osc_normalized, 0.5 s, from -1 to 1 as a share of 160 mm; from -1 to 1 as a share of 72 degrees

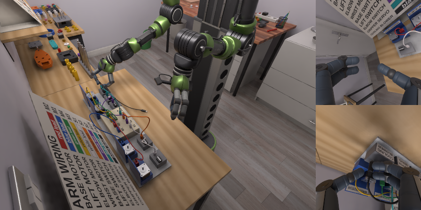R 494 -229 862, 54 15 -83, -58 78 -24, 16, tips 0 -17 130, 12 16 131, -12 16 130. L 445 333 1067, 57 55 -61, -29 -56 -77, 37, tips 0 27 129, 12 -26 131, -12 -27 130. Base. Camera 721 608 1502, -43 -57 -70, -81 59 2

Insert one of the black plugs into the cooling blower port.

[-0.004, 0.001, -0.003, 0.000, 0.000, 0.000, 1.00, 0.000, 0.064, 0.000, 0.000, -0.049, 0.000, 0.000, -0.053, 0.005, 0.000, 0.000, 0.000, 0.000, 0.000, 0.000, 0.42, 0.000, 0.000, 0.000, 0.000, 0.000, 0.000, 0.000, 0.000, 0.000, 0.000, 0.000, 0.000]
